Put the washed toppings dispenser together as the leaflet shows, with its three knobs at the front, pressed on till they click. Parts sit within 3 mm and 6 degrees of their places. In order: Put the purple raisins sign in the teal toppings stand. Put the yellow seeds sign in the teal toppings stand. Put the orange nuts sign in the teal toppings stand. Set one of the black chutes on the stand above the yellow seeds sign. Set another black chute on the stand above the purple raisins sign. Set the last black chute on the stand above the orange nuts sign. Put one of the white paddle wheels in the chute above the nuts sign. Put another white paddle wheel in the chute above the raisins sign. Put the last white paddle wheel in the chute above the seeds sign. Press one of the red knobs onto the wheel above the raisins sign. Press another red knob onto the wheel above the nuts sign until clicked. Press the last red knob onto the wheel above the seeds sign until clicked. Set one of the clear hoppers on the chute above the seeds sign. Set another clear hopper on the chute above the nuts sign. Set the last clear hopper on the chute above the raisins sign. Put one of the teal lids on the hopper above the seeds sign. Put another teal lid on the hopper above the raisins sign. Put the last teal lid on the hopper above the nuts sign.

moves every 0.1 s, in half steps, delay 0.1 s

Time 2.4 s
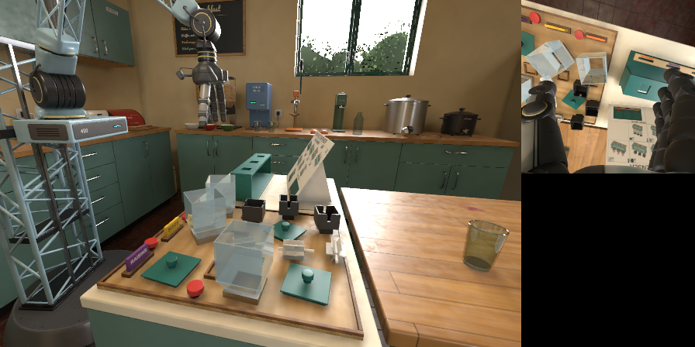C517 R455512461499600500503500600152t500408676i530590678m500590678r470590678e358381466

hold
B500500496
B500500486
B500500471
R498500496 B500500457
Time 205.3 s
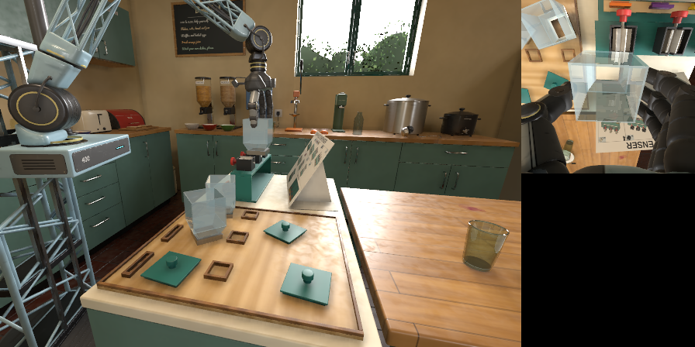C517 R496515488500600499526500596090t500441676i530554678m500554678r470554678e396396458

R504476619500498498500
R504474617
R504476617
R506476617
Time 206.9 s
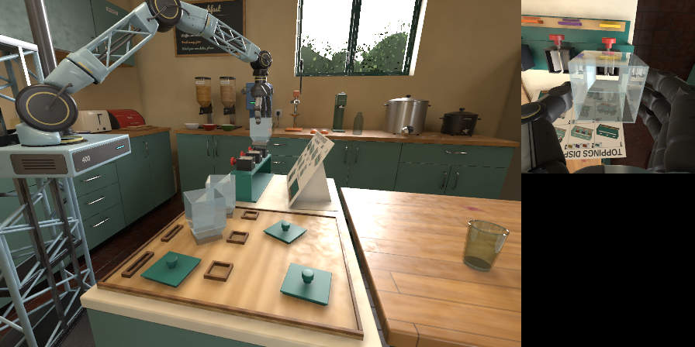C517 R499521563501600499524501597090t500441676i530554678m500554678r470554678e410420496

hold
hold
hold
R498502500502502502500
R498504502
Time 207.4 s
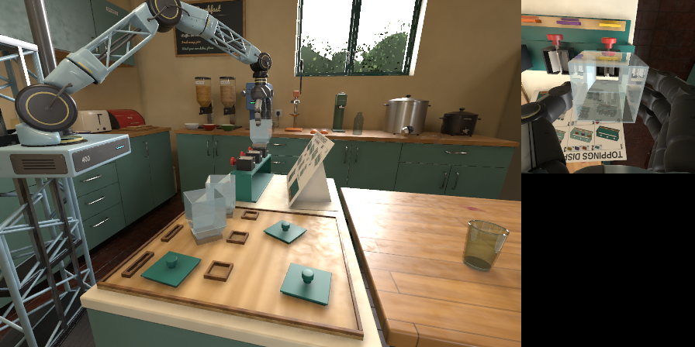C517 R499521563501600499524500597090t500441676i530554678m500554678r470554678e410421496

R500506502
R500508502500500502500
R498508500
R500510498
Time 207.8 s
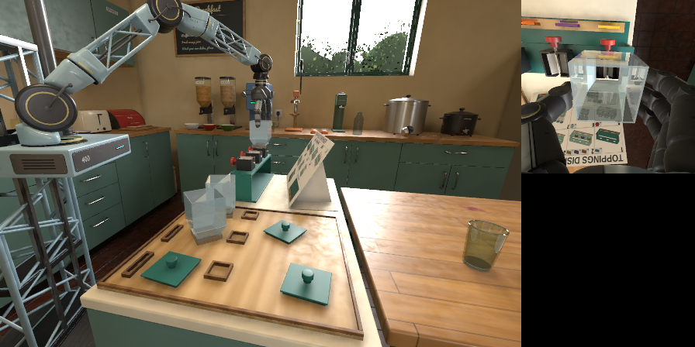C517 R499523563500600500525500597090t500441676i530554678m500554678r470554678e411421496

R500510500
R500512500
R500512500
R498508500
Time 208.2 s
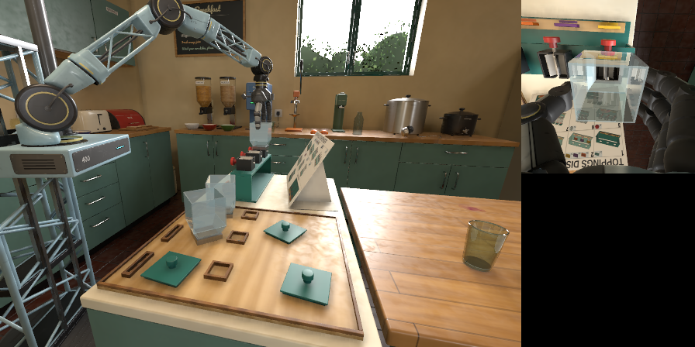C517 R499526563499600500525500597090t500441676i530554678m500554678r470554678e411422496

R500504500
hold
R500500498
hold
hold
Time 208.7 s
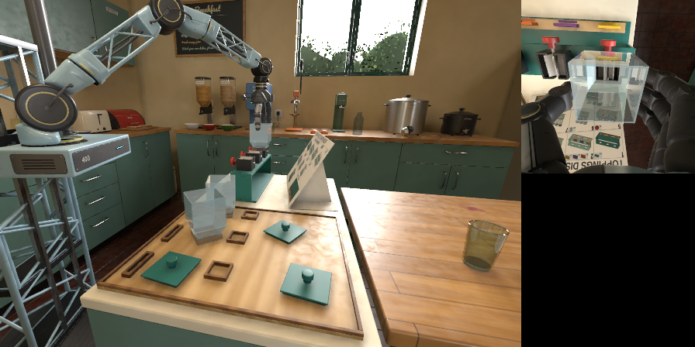C517 R499527563499600500525500597090t500441676i530554678m500554678r470555678e412423497

Rt500515499i500492500m500492500r500492500
Rt500499500i500499500m500499500r500499500
Ri500501500m500501500r500501500
hold
Rt500501500i500501500m500501500r500501500
Rt500499500i500501500m500501500r500501500
Rt500496500i500505500m500505500r500505500
Rt500492500i500509500m500509500r500509500
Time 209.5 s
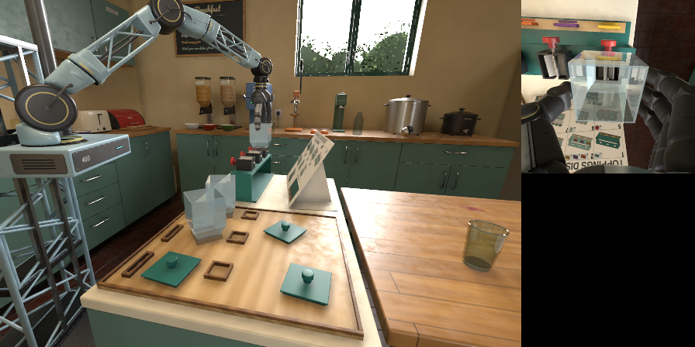C517 R499527563499600500525500597094t500439676i530556678m500557678r470557678e412423496

R500500500t500494500i500507500m500507500r500507500
Rt500498500
hold
hold
hold
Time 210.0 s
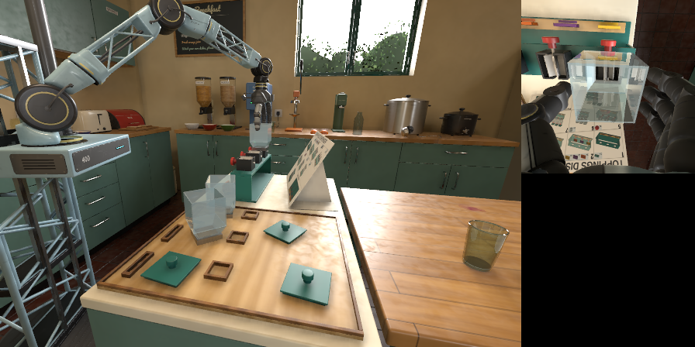C517 R499527563499600500525500597107t500434676i530564678m500564678r470564678e412423496

hold
R500472500t500498500i500502500m500502500r500502500
R500440500
R498406496i500502500m500502500r500502500
R495398486t500498500
R487424453500494500500
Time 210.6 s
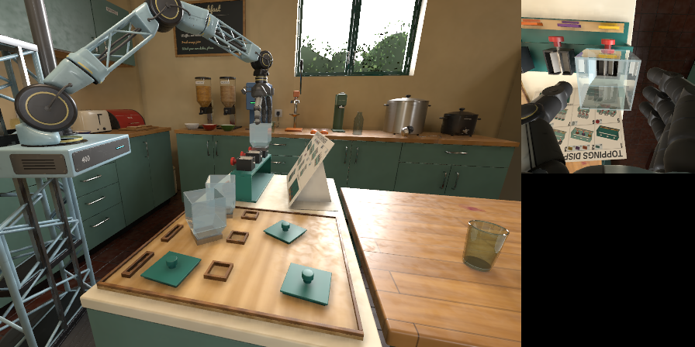C517 R499517563500600500525500597110t500433676i530566678m500566678r470566678e410420495

R478462418500488500500
R471498394500486500500
R472516388500484500500
R470528390498484502500
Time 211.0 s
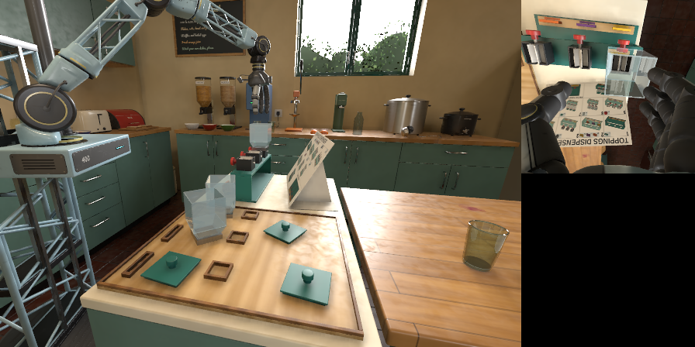C517 R495507549500600501518499598111t500432676i530566678m500566678r470566678e403409484

R470530390498484502500
R470528390498484502500e467464450
R470528390500484500500e467466452
R470528392500486500500
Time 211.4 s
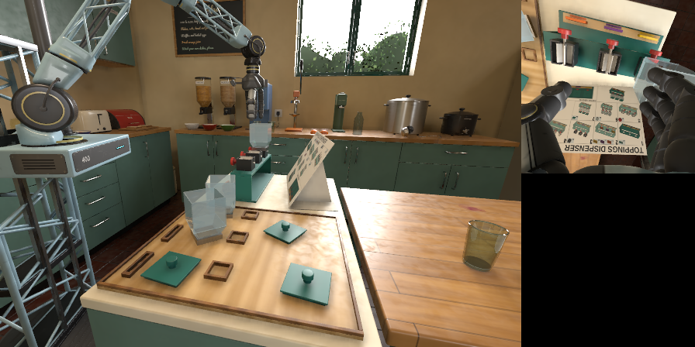C517 R489513527500600500507500600111t500431676i530566678m500566678r470566678e397400472

R472528390498486500500
R472528390498486502500
R470528390498484502500
R470528390500484500500
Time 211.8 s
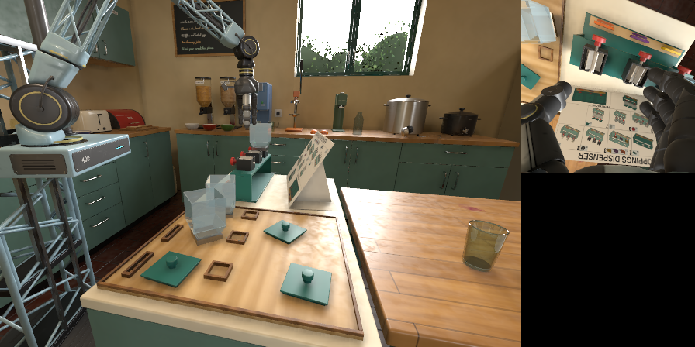C517 R484519505500600500496500600111t500431676i530566678m500566678r470566678e391394462

R470528390500484500500
R470528392498484500500
R470530392498484500500
R470530390498486502500
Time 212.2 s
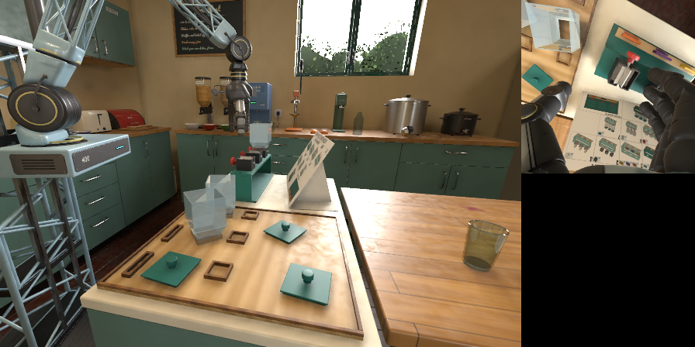C517 R478525483500600501485500599111t500431676i530566678m500566678r470566678e386390453

R470528390500486502500
R472528390500484500500
R470528390498484500500
R470528390498486500500
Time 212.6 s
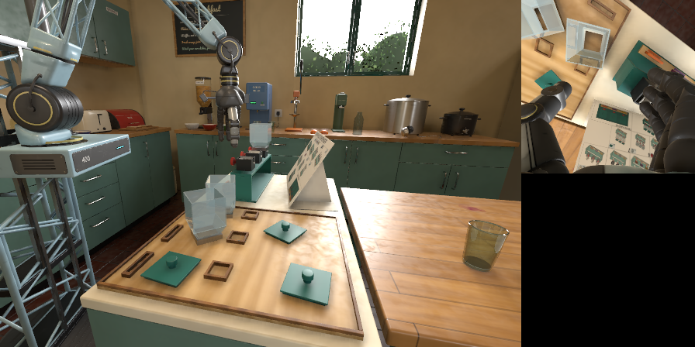C517 R472531461500600501474499597111t500431676i530566678m500566678r470566678e383388445

R470530392498486500500
R470530390498484500500e498498474
R470530390498484500500e500500474
R470530392498486500500e504502470
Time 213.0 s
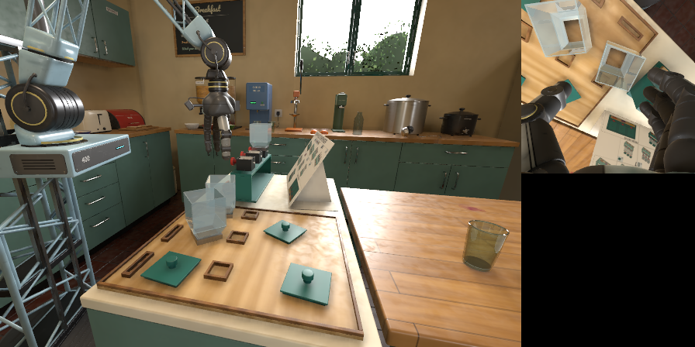C517 R466537438500600500463500593111t500431676i530566678m500566678r470566678e382387438

R469534394498486500500e510504467
R475546406500486500500e524510468
R479562424500490502500e540518469
R487570451498494500500
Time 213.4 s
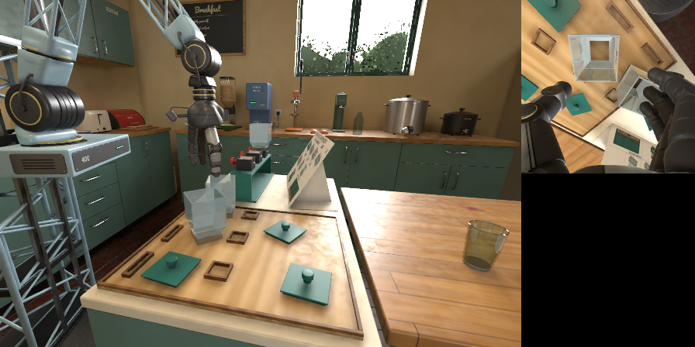C517 R460544418500600501454500589111t500431676i530566678m500566678r470566678e384388432

R494566475
R496542494
hold
R500500500
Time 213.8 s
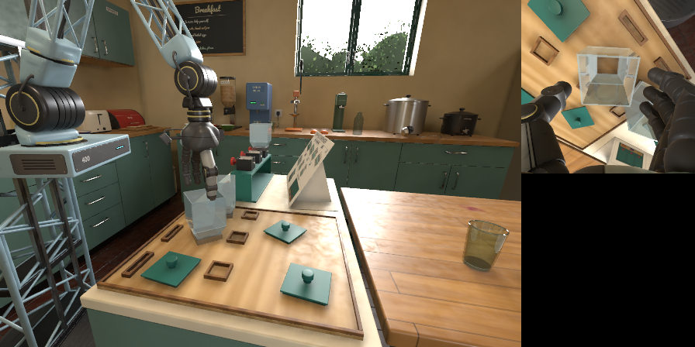C517 R458556411500600500451500587111t500431676i530566678m500566678r470566678e393393428

hold
hold
R498518500
R496534500
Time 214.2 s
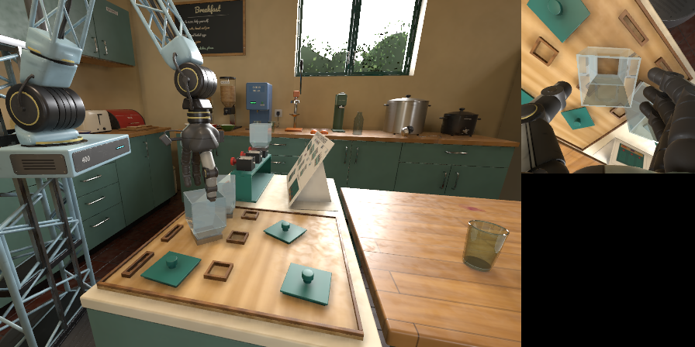C517 R458556411500600500451500587111t500431676i530566678m500566678r470566678e393393428

R498544500
R500538500
R500524500
hold
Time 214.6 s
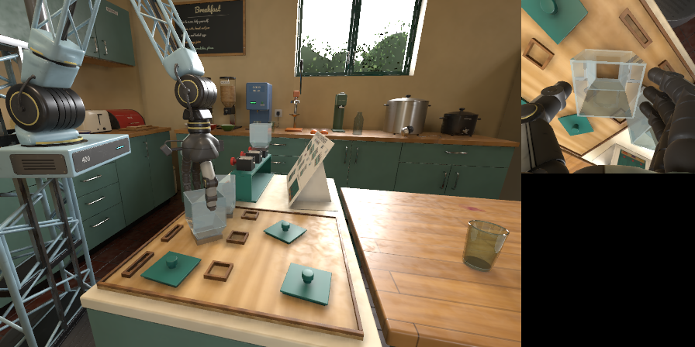C517 R458564411500600500452500587111t500431676i530566678m500566678r470566678e399396426

hold
hold
hold
Rt500503500i500498500m500498500r500498500
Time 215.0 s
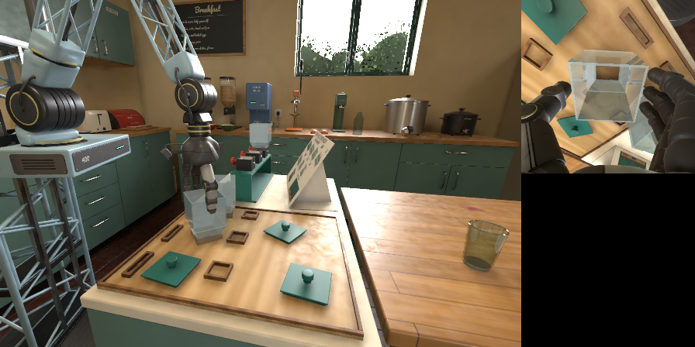C517 R458565411500600500452500587111t500431676i530566678m500566678r470566678e400397426

Rt500506500i500495500m500495500r500495500
Rt500509500i500492500m500491500r500491500
Rt500511500i500490500m500490500r500489500
Ri500489500m500489500r500489500
Rt500494500i500495500m500495500r500495500
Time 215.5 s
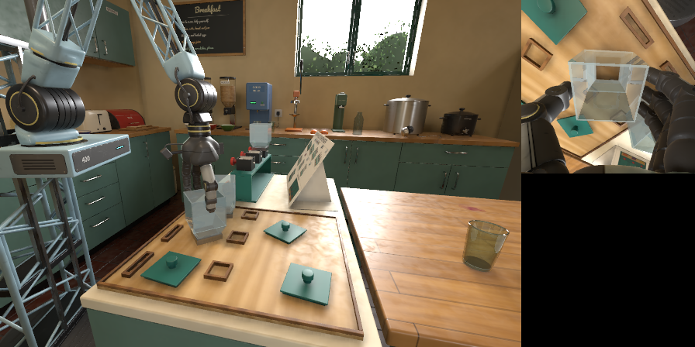C517 R458565411500600500452500587094t500440676i530557678m500557678r470557678e400396426

Rt500499500i500499500m500498500r500498500
Rt500513500i500495500m500494500r500494500
R500496500t500525499i500488500m500488500r500488500
R500478500t500527498i500486499m500486499r500485499
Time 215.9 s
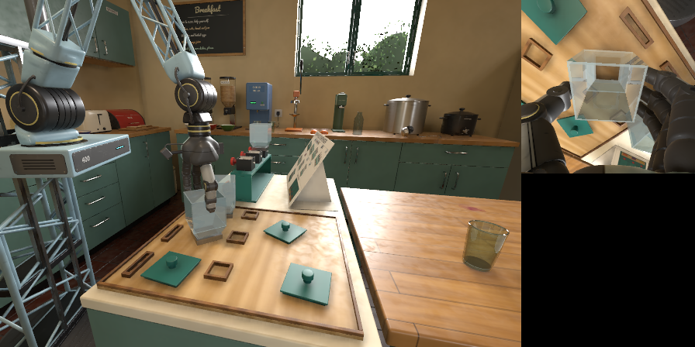C517 R458565411500600500452500587092t500439676i530555678m500554678r470554678e400396426

R498458500t500529496i500481498m500481498r500481498
R500450500
R500454500
R500470500t500530497i500483499
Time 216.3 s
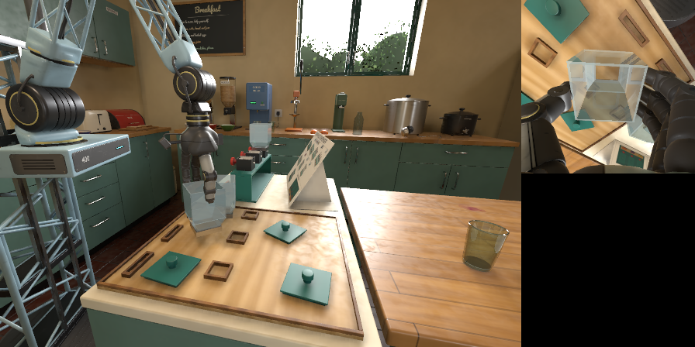C517 R457557411501600500451500587090t500440676i530553678m500553678r470553678e394393427

hold
R500498500500500502500
hold
hold
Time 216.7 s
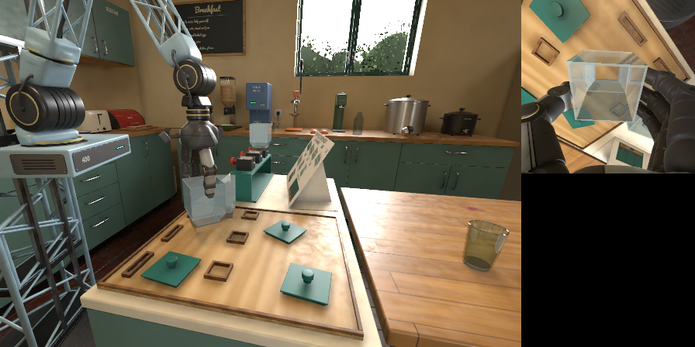C517 R458555411500600500451500587090t500440676i530553678m500553678r470553678e392392428

R498472500
R500444500
R502412506
R503400516500504500500
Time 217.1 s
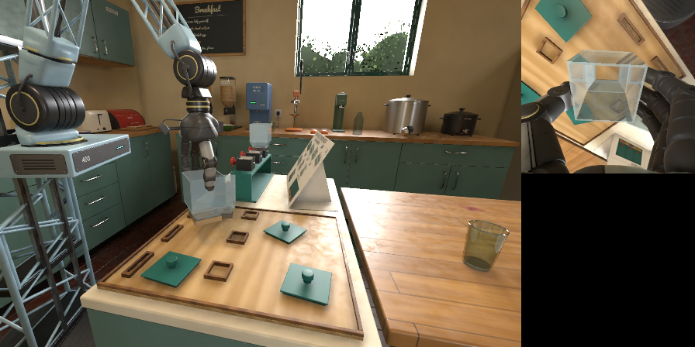C517 R458548411500600500451500587090t500440676i530553678m500553678r470553678e388390428

R510394531500508500500
R513398545500512500500
R520410564500514500500
R525424578500518500500
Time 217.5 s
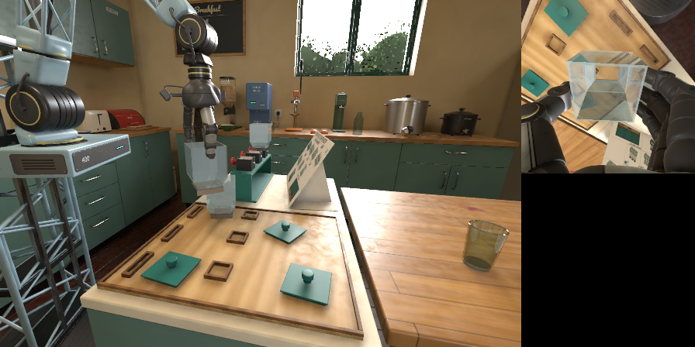C517 R459527418501600500457500590090t500440676i530553678m500553678r470553678e373385432

R530444592500522500500
R531460600502526500500
R533472605502526500500
R533480607502526500500
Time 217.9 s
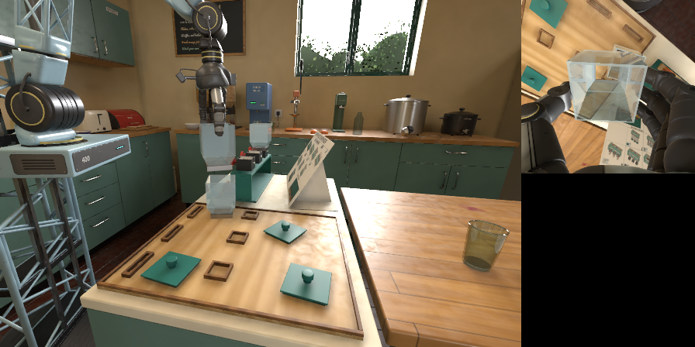C517 R465517436501600500472501596090t500440676i530553678m500553678r470553678e368383437

R532484609500526500500
R532486609500526500500
R532486609502526500500
R533484607502526498500
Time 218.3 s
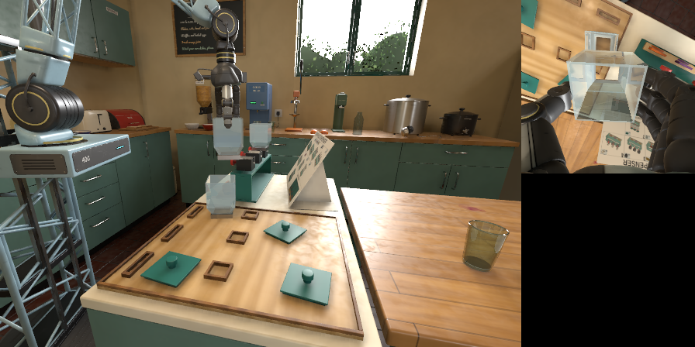C517 R472514458500600499490501600090t500440676i530553678m500553678r470553678e373385441

R531484606502526498500e529512538
R530484608502526498500
R532484611500526500500
R533488605500526500500
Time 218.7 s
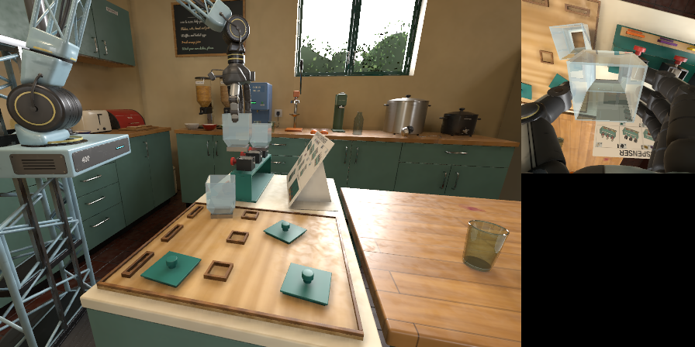C517 R478511480501600499509501600090t500440676i530553678m500553678r470553678e379387449

R528514592502522498500
R521542574502518498500
R511560541
R505560514
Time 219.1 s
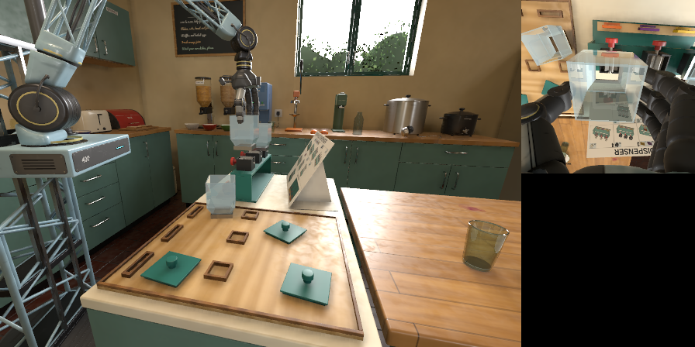C517 R483515497500600499524501597090t500440676i530553678m500553678r470553678e388391457

R500540498
hold
hold
hold
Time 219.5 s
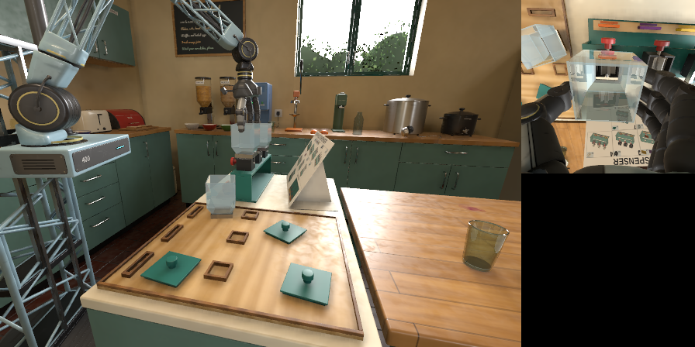C517 R484522498501600499524501597090t500440676i530553678m500553678r470553678e392394459

hold
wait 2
R500500500500500502500
R500504500
R500508500
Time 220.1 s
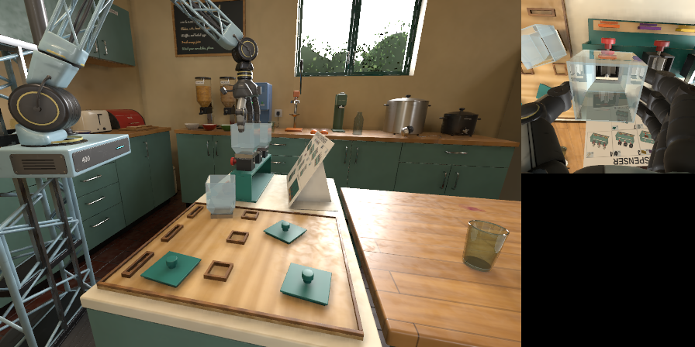C517 R483522498500600499524501597090t500440676i530553678m500553678r470553678e392394459

R498510498
R498510498
R500512498
R502512500
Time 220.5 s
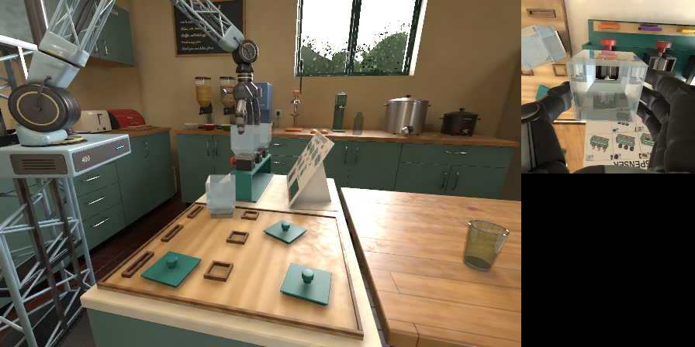C517 R483524498500600499524501597090t500440676i530553678m500553678r470553678e393394459

R502510500
R502506500
R500504500
hold
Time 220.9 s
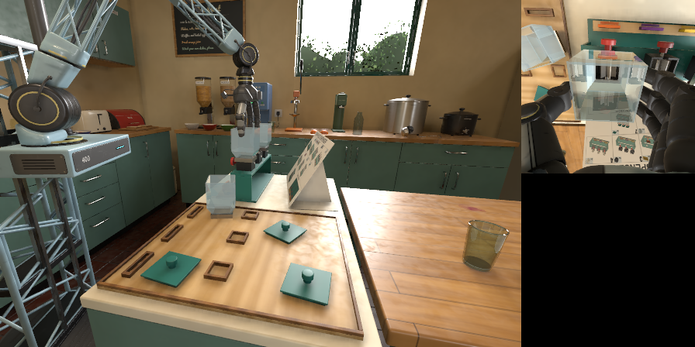C517 R484526498500600499524501597090t500440676i530553678m500553678r470553678e394395459

hold
Rt500523499i500487499m500487499r500487499
Rt500508500i500496500m500496500r500496500
Rt500499500i500501500m500501500r500501500
hold
Ri500501500m500501500r500501500
Rt500499500i500501500m500501500
Rt500497500i500503500m500503500r500503500
Rt500494500i500509500m500509500r500509500
Rt500493500m500509500r500510500
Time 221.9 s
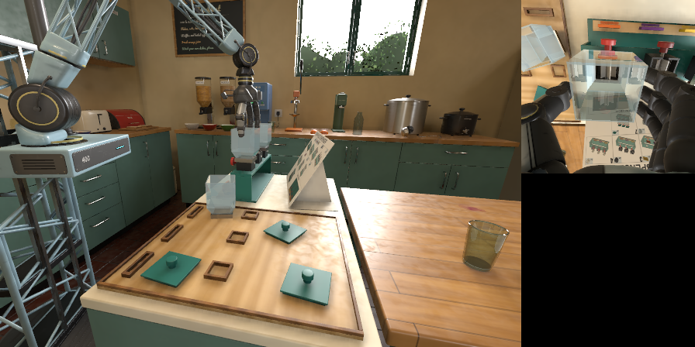C517 R484526498500600499524501597095t500437675i530556678m500556678r470556678e394395460

Rt500497500m500506500r500506500
Rt500500501
Rt500502500
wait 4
R500470500t500497500i500503500m500503500r500503500
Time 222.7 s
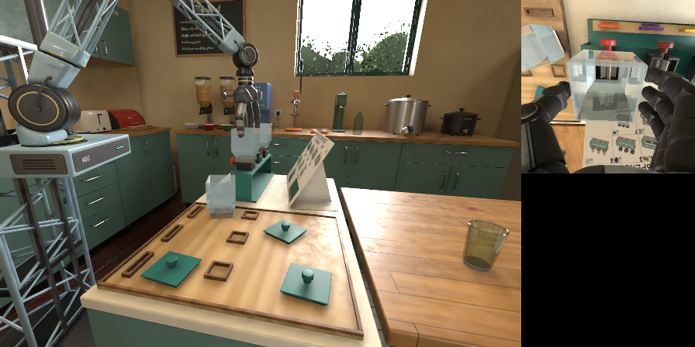C517 R484527498500600499524501597106t500434676i530564678m500564678r470564678e394395460

R500440498
R495420488500508500500
R490426475500518502500t500499500
R485450461500528500500
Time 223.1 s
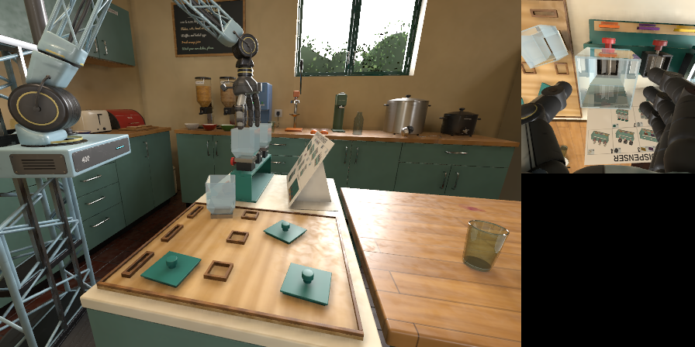C517 R483517497500600499526501597111t500432676i530566678m500566678r470566678e390393458

R481476451500536500500
R478496444500540500500
R480500444500540502500
R478500446500538502500
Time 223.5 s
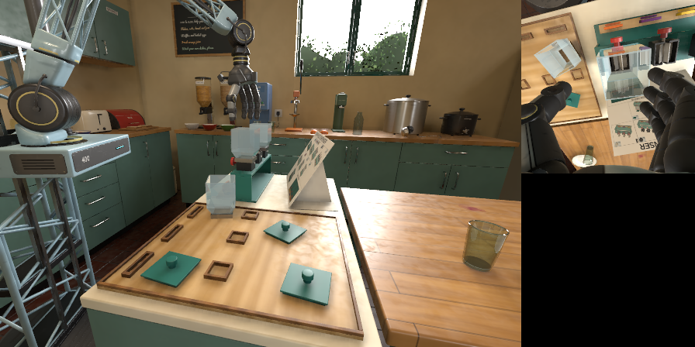C517 R480510488500600499547501588111t500432676i530566678m500566678r470567678e383389454

R478500446500540500500
R478500444500540500500
R480500442500540500500
R480502444500538500500
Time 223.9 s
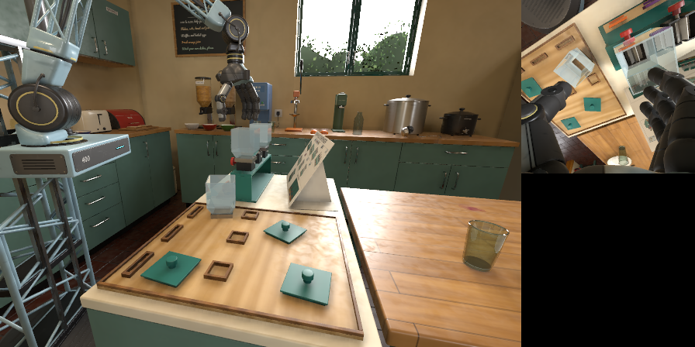C517 R475510477500600500570500571111t500432676i530566678m500566678r470567678e377387450

R478504444500540500500
R478508446500540500500
R478512444500540500500
R480522446500538500500
